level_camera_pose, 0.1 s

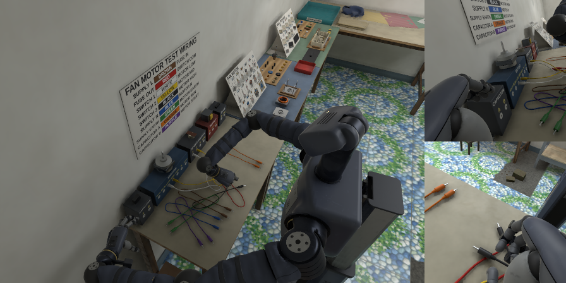R 87 1115 866, 3 90 44, 95 11 -29, 13, tips 17 27 107, 17 67 108, 7 43 74, -10 41 66, -21 39 60. L -283 1013 509, 36 80 48, 13 47 -87, 96, tips 15 12 123, 21 -106 124, 4 -106 125, -13 -107 122, -28 -104 102. Camera 1166, 1 70 71, 100 -1 0
R522779467503590544595511471013t500500500i500500500m500500500r500500500l500500500 L429753377536580548513547413096t500500500i500500500m500500500r500500500l500500500

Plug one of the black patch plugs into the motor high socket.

R525782466513590541592504461013t499499500m500501499
